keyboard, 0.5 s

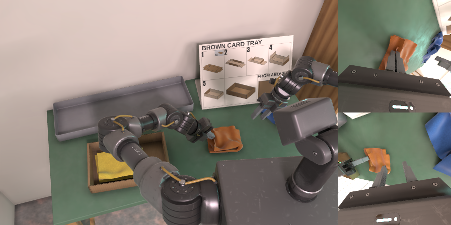R 353 1109 827, -43 90 -8, 87 43 24, 43. L 156 1184 781, 60 77 21, 73 -64 25, 2. Base. Camera 1203, -2 79 61, 100 2 0

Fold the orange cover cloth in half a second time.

L> a2 r7 w2 x2
